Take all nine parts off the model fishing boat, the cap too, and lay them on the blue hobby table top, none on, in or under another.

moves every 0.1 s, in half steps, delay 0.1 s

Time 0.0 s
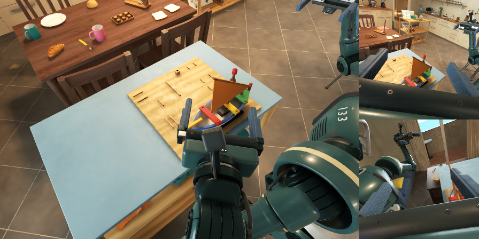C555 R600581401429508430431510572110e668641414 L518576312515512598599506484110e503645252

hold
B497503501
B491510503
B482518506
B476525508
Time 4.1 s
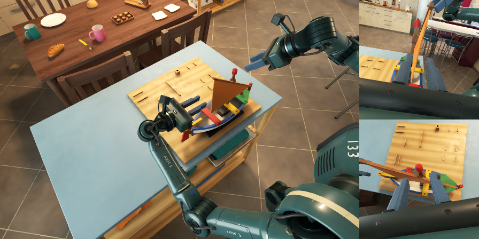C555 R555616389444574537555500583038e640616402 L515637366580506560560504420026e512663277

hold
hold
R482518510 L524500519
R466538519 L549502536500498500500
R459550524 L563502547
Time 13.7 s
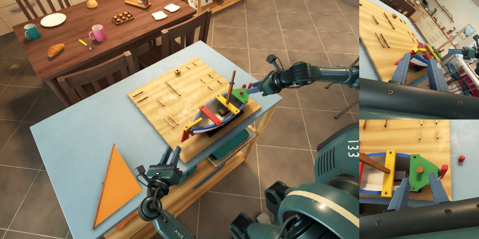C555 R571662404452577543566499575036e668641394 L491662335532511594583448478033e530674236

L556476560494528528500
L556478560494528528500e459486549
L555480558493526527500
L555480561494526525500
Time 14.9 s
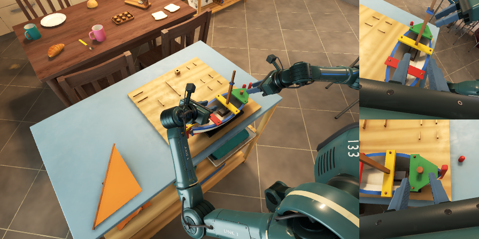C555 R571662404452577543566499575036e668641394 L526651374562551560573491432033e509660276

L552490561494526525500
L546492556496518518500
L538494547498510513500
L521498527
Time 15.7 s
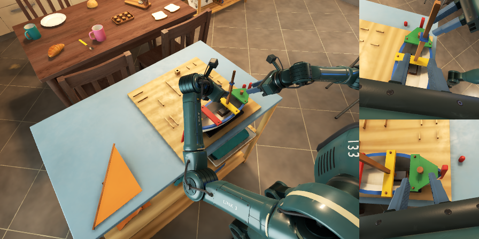C555 R571662404452577543566499575036e668641394 L538649388561564547561500421033e510649297

R490520510501500499500 L513516510501500499500
R477536517 L527528519
R472544522 L532534522
R473540524 L529530521e524516513
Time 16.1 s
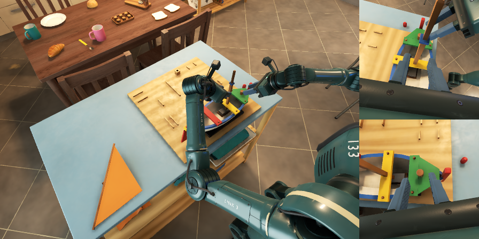C555 R568667407453577544566498575036e667643393 L541653391561564547561500421033e512651298

R480532520 L522524517
R487522513 L515516513
R494510506500502500500 L508508506
hold
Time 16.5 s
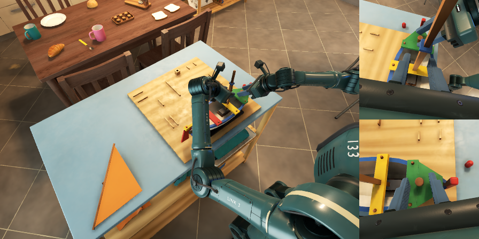C555 R564674411453577543566498575036e664646392 L546658394561564547561500421033e516653300

L500500500
R500500500500500500464 L500500500500500500468
hold
R499500501
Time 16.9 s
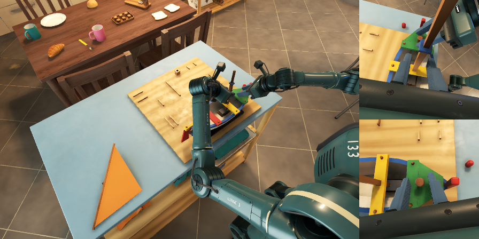C555 R564674411453577544567498574029e663646392 L546658394561564547561500421025e516653300

hold
hold
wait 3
R499490499 L500488500
R499478499 L500472500
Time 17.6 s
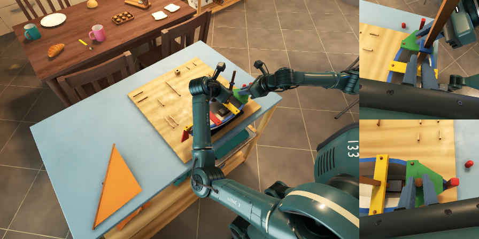C555 R564674411453577544567498574015e663646392 L546658394561564547561500421009e516653300

R499462499 L500456500
R499452499 L500448500
R500450500 L500442500
R500458500 L500444500
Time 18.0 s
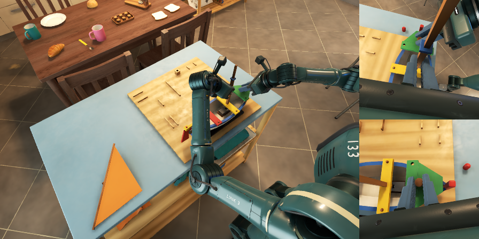C555 R563667410453577544567499574015e662644394 L546650394561564547561500421009e515649302

R501474501 L500446500
R500490500 L500452500
L500470500
hold
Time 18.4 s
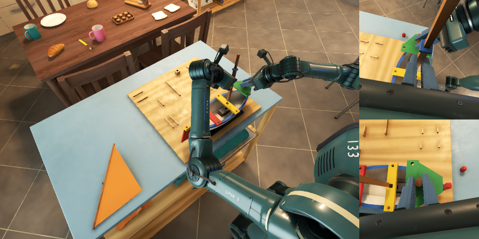C555 R564661410453577544567499574015e661641395 L546639394561564547561500421009e513644305

hold
hold
hold
R502490540501504499500 L473490490501506507500
R504482578501508499500 L446484480501512516500e480474497
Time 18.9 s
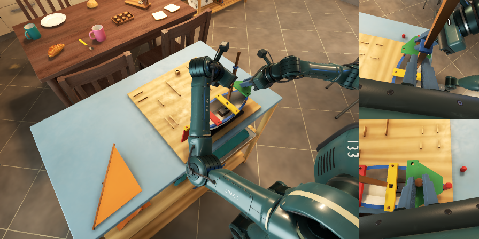C555 R564661410453577544567499574015e661641395 L546637394561564547561500421009e513643305

R505486608500512500500 L428494472501516524500
R506496617501516501500 L424514471500520531500
R509512620501518501500 L420526470500522534500
R506526617501516501500 L420528470501522535500
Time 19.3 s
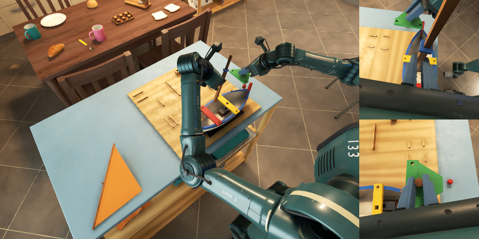C555 R565659430457577547573498569015e660638397 L533637389555572541551510415009e508637304

R506542612501516501500 L421532468503520534500
R506554606503516500500 L421534471501520533500
R506570598503516500500 L420536470501522533500
R506582589501516501500 L421536471500522534500e482492476
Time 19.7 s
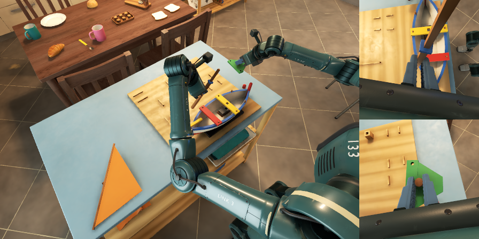C555 R567667453463577552580498560015e656638397 L516643383541584535534522408009e502633298

R506594575501516501500 L421536471500520534500e483496474
R505598559503516500500 L422538472501520533500e483498472
R502590537503512500500 L421538471503522534500
R500574517500508500500 L421540471503522534500
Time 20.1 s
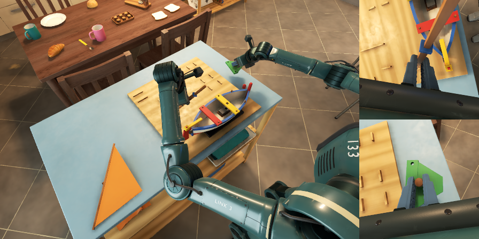C555 R568685469469577556586499550015e647642395 L500651377525592531513528405009e498632293

R499552504500504500500 L422538472501522533500
R500534500500502500516 L422540475501520533500
R499518499 L422540475501520535500
L424542474501520535500
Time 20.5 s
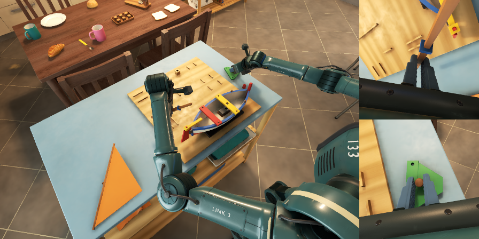C555 R568697472471577557588498547021e642645392 L483659371507595529491530405009e494632286

L424542474501522533500
L425542475501522533500
L425542475503520534500
L428546475503520534500e498518463
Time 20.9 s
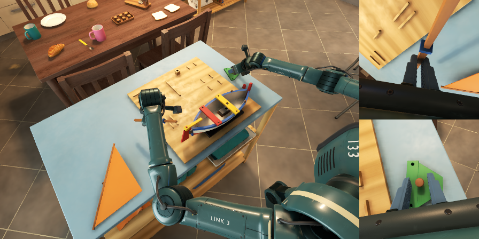C555 R568698471471577557588498547031e641645392 L467668366488594531469526408009e492633278

L430546477501522533500
L431548478501522533500
L432552480503520534500
L435556480503520534500
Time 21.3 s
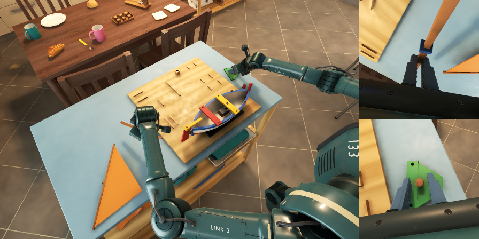C555 R568698471471577557588498547031e641645392 L452678361471589535450517415009e491636271

L439560481503522534500
L448562484503520531500
L465562490503514523500
L480558494501508513500
